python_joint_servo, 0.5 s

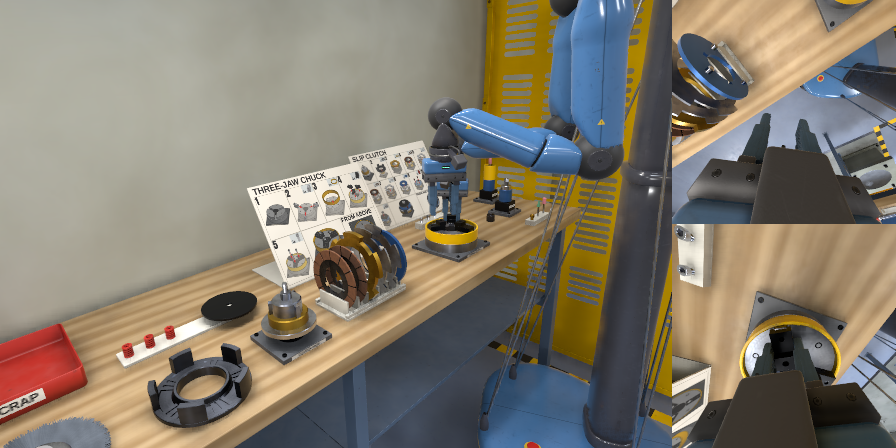R joints -21 -7 98 0 -91 106, 370 -103 89, 0 0 -100, -100 -9 0, 28. L joints 3 -13 127 0 -113 -72, 340 229 218, 1 0 -100, -93 -36 -1, 38. Torso joints 844. Base. Camera 166 1216 533, 40 -86 -33, -91 -40 -7
right.servo_j([-0.369, -0.122, 1.709, 0.000, -1.586, 1.849])
right.gripper.move(0.028)
left.servo_j([0.050, -0.230, 2.218, 0.000, -1.981, -1.256])
left.gripper.move(0.038)
torso.move(0.844)
base.move(0.000, 0.000, 0.000)

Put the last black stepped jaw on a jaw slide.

right.servo_j([-0.370, -0.123, 1.701, 0.000, -1.574, 1.848])
right.gripper.move(0.000)
